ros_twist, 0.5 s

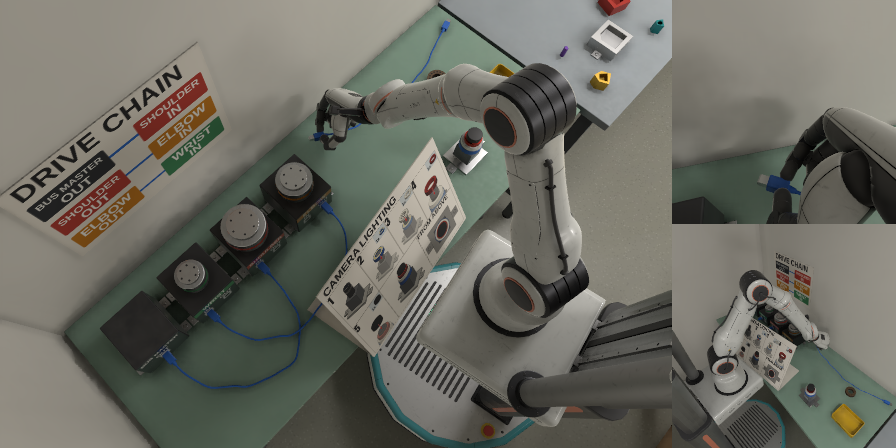R 649 -117 65, 19 47 -86, 75 -64 -18, 2, tips 24 49 154, 26 82 157, 9 64 89, -14 61 80, -31 59 72. Base. Camera 233 398 1245, 20 -27 -94, -82 -57 -1

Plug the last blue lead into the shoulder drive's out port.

twist: {linear: {x: -0.078, y: 0.058, z: 0.102}, angular: {x: 0.12, y: 0.14, z: -0.10}}
gripper: {position: 0.000}
thumb: {thumb_x: 0.000, thumb_y: 0.000, thumb_z: 0.000}
index: {index_x: 0.000, index_y: 0.000, index_z: 0.000}
middle: {middle_x: 0.000, middle_y: 0.000, middle_z: 0.000}
ring: {ring_x: 0.000, ring_y: 0.000, ring_z: 0.000}
little: {little_x: 0.000, little_y: 0.000, little_z: 0.000}
cmd_vel: {linear: {x: 0.000, y: 0.000}, angular: {z: 0.000}}
